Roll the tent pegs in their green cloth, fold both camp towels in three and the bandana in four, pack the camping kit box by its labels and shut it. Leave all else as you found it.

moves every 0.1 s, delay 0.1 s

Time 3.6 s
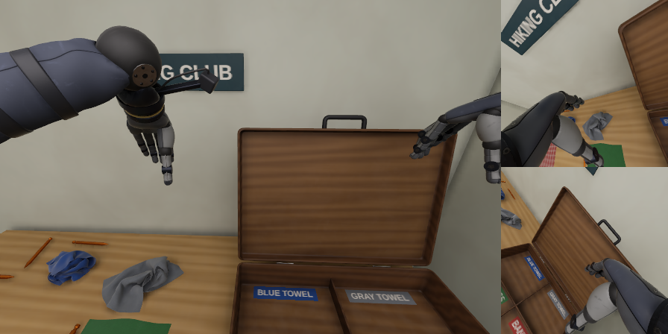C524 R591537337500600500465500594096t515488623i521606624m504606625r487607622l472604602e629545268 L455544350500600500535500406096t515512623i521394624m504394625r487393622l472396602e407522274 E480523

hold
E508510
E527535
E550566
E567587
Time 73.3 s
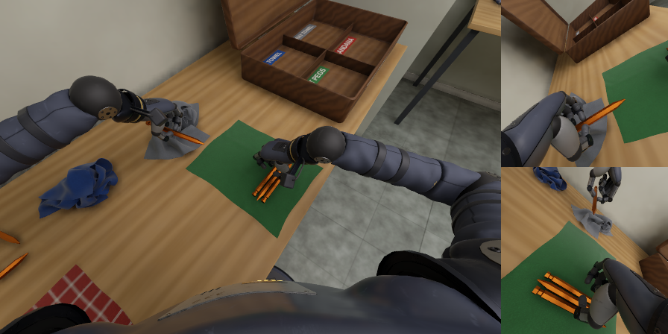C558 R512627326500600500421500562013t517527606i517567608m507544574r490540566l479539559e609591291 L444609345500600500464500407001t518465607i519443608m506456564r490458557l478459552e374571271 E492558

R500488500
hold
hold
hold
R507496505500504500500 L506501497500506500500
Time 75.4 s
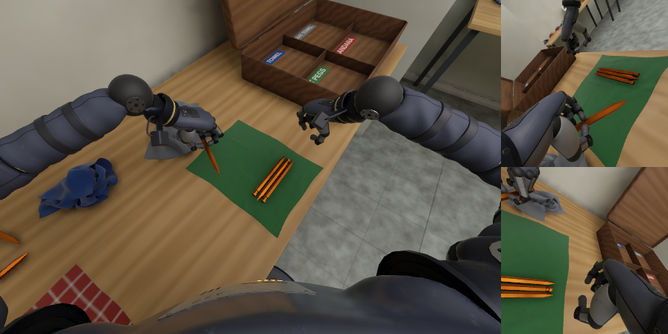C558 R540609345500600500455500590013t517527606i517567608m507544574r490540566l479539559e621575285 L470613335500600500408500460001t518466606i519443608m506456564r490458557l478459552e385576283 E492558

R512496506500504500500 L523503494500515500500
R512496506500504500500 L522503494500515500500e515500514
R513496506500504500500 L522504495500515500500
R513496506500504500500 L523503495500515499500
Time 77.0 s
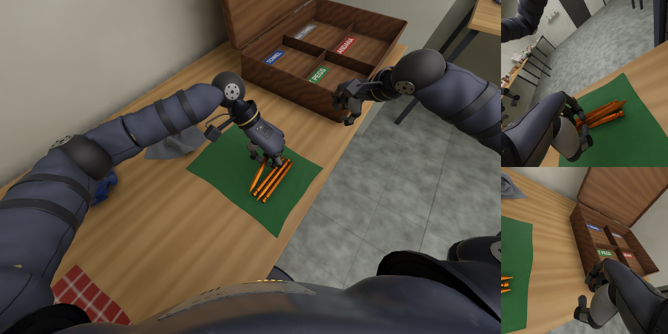C558 R560603356500600500476500597013t517527606i517567608m507544574r490540566l479539559e626568280 L510621326500600500412500547001t518466606i519443608m506456564r490458557l478459552e423581303 E492558

L514515496501507500500
L514514496500507500500
L514513496500507500500
L508509497
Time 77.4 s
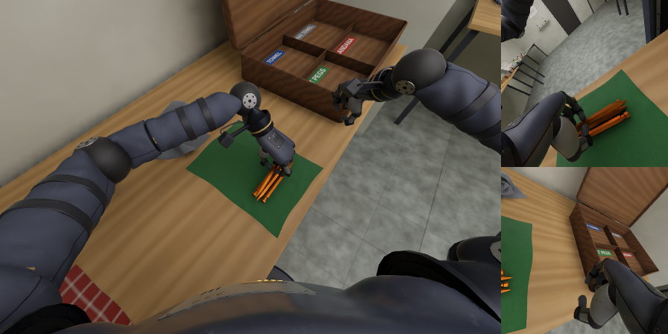C558 R560603356500600500476500597013t517527606i517567608m507544574r490540566l479539559e626568280 L516627324500600500417500556001t518466606i519443608m506456564r490458557l478459552e431584304 E492558

L502503499e502498501
hold
hold
L500500500500501500500
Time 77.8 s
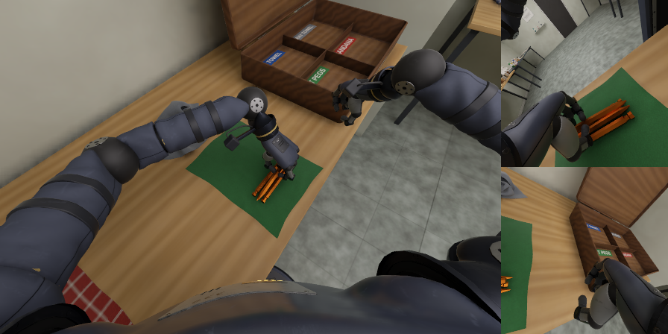C558 R560603356500600500476500597013t517527606i517567608m507544574r490540566l479539559e627568280 L518629324500600500419500558001t518466606i519443608m506456564r490458557l478459552e431583304 E492558

hold
L500501500500500500500
L500505499500499500500
L500508499500498500500
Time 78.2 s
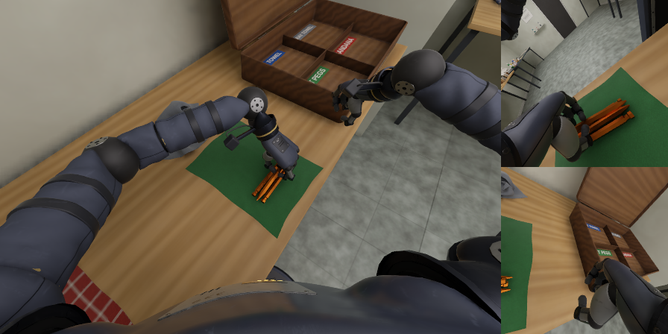C558 R560603356500600500476500597013t517527606i517567608m507544574r490540566l479539559e626568280 L518630324500600500419500559001t518466606i519443608m506456564r490458557l478459552e431584304 E492558

L501508499500498500500
L501506500
L500503500
hold
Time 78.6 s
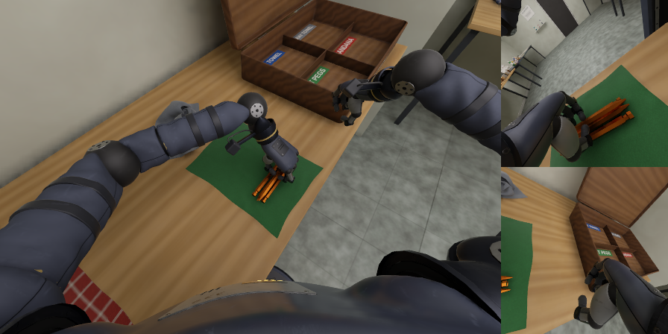C558 R560603356500600500476500597013t517527606i517567608m507544574r490540566l479539559e626568280 L518633324500600500418500557001t517466606i519443608m506456564r490458557l478459552e431585303 E492558

hold
hold
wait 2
L500500501
hold
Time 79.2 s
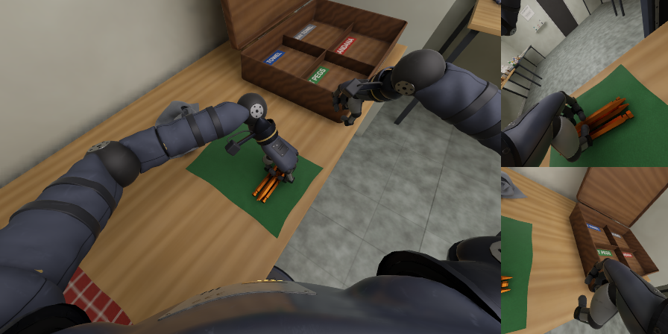C558 R560603356500600500476500597013t517527606i517567608m507544574r490540566l479539559e626568280 L518633324500600500418500557001t517466606i519443608m506456564r490458557l478459552e431585303 E492558

hold
hold
Lt500498500i500502499
Lt500499500i500501500
Lt500502500i500498500
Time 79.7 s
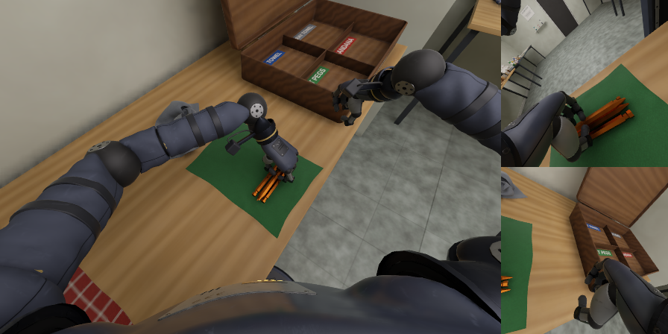C558 R560603356500600500476500597013t517527606i517567608m507544574r490540566l479539559e626568280 L518633324500600500418500557002t517466607i518443608m506456564r490458557l478459552e431585303 E492558

Lt500503501i500497500
Lt500505500i500496499
Lt500507500i499492500m500500502r500500502l500500502
Lt500505500i499493500m500501506r500502503l500500503
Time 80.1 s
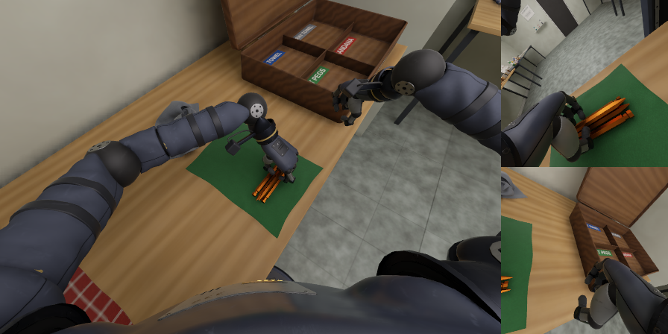C558 R560603356500600500476500597013t517527606i517567608m507544574r490540566l479539559e626568280 L518633324500600500418500557010t517471607i518438607m506456565r490458558l478459553e431585303 E492558

Lt500502500m500501507r500503504l500500503
Lm500500506r500501503l501502503
Lm500500504r500500502l501502503
Lr500500502l501501503
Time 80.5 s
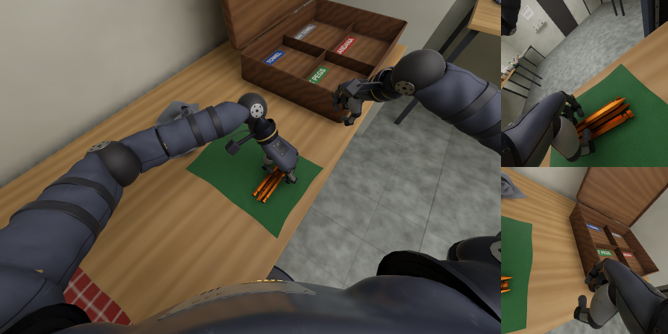C558 R560603356500600500476500597013t517527606i517567608m507544574r490540566l479539559e626568280 L518633324500600500418500557013t517473607i517433608m506457573r490460562l479461557e431585303 E492558

Lr500500502l500500502
Lm500500501r500500502
Lr500500502l500500501
Lr500500502
L500496500
L500487500
L500481500
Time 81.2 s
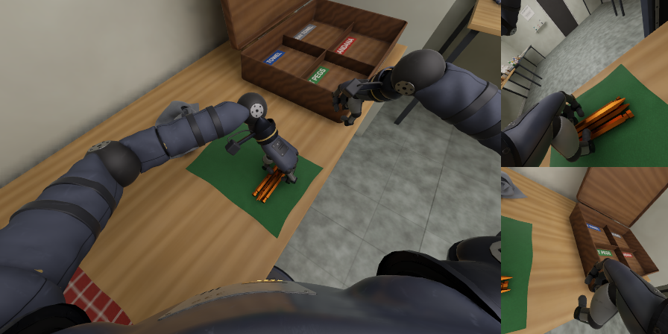C558 R560603356500600500476500597013t517527606i517567608m507544574r490540566l479539559e626568280 L518631324500600500418500557013t517473607i517433608m506457574r490460566l478461560e431584304 E492558

L499480500
L491481502500496500500
L477483508500489500500
L467486511499484500500e462493494
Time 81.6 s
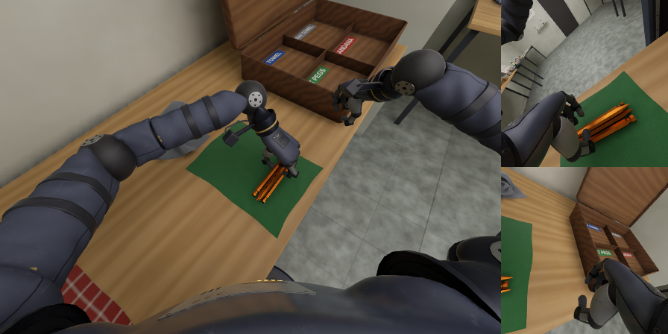C558 R560603356500600500476500597013t517527606i517567608m507544574r490540566l479539559e626568280 L515623325500600501415500553013t517473607i517433608m506457574r490460566l478461560e425581304 E492558

L463486512499482500500
L464486512500482500500
L465485512500482500500
L465485513500482500500
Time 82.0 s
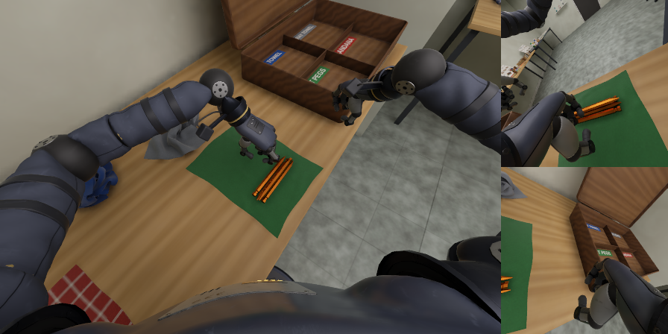C558 R560603356500600500476500597013t517527606i517567608m507544574r490540566l479539559e627568280 L500616330500600500404500529013t517473607i517433608m506457574r490460566l478461560e409578300 E492558

L464486513500483500500
L464486512500483500500
L464486512500483500500
R496500499 L465488512500483500500e473490484
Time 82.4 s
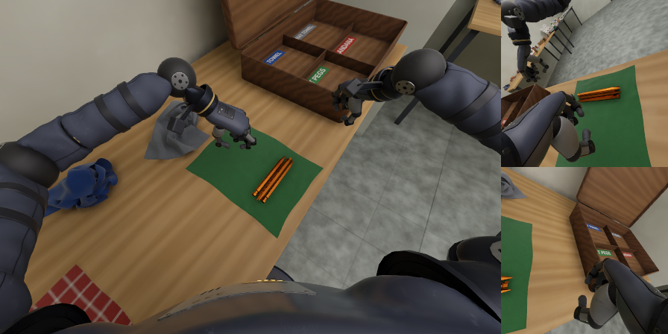C558 R560603356500600500476500597013t517527606i517567608m507544574r490540566l479539559e627568280 L484610336500600500400500502013t517473607i517433608m506457574r490460566l478461560e395575293 E492558

R487500499500502500500 L467494510500483500500e476491484
R480500499 L468497509500484500500
R478500498500502500500 L468498510500484500500
R479500498500503500500 L467498510500484500500
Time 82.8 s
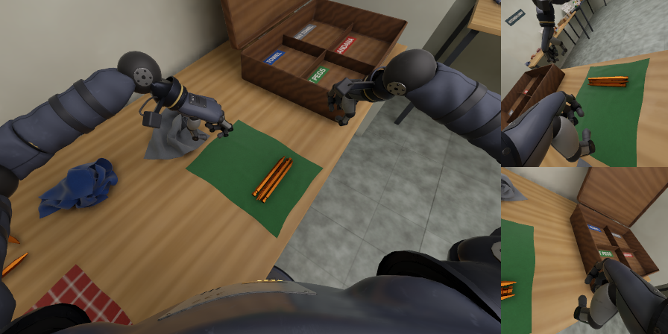C558 R554603355500600500478500597013t517527606i517567608m507544574r490540566l479539559e623572285 L469607340500600500403500477013t517473607i517433608m506457574r490460566l478461560e385572285 E492558

R479500498 L468498509500485500500
R479500498500502500500 L468498509500485501500
R479500499500502500500 L468498510500484501500
R479500499500502499500 L468498510500484500500
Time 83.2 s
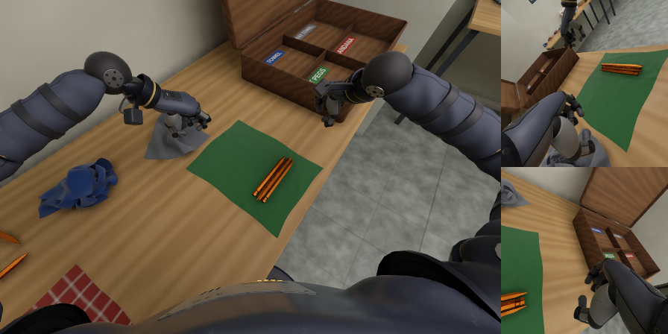C558 R545603354500600500481500598013t517527606i517567608m507544574r490540566l479539559e617576292 L455606345500600500411500454013t517473607i517433608m506457574r490460566l478461560e378570278 E492558

R479500498500503500500 L468498509500484500500
R484500498500502500500 L475498507500488500500
R493500499 L488498503500494500500
R499500500
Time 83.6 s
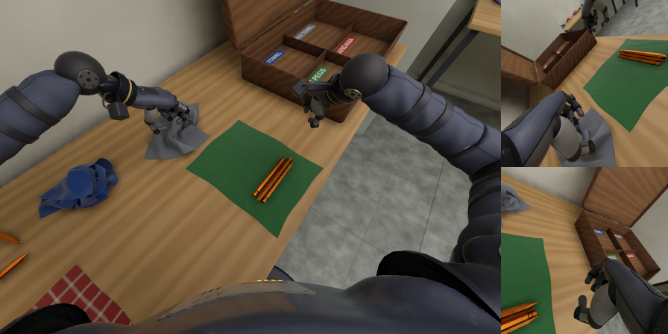C558 R537603354500600500484500599013t517527606i517567608m507544574r490540566l479539559e612579297 L443606348500600500422500437013t517473607i517433608m506457574r490460566l478461560e375569273 E492558

hold
L501500500
hold
hold
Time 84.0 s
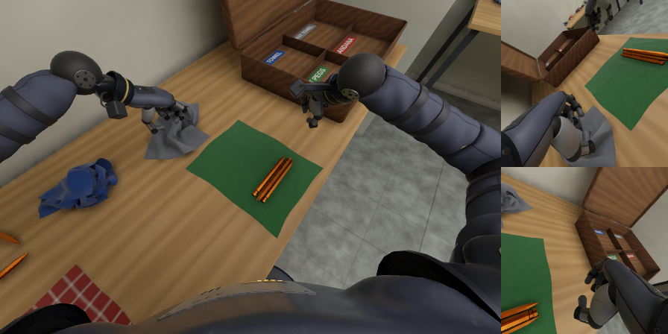C558 R537603354500600500484500599013t517527606i517567608m507544574r490540566l479539559e611579297 L443605348500600500423500437013t517473607i517433608m506457574r490460566l478461560e374569273 E492558

B500500505
B500500513
B500500524
R498499500 B500500534
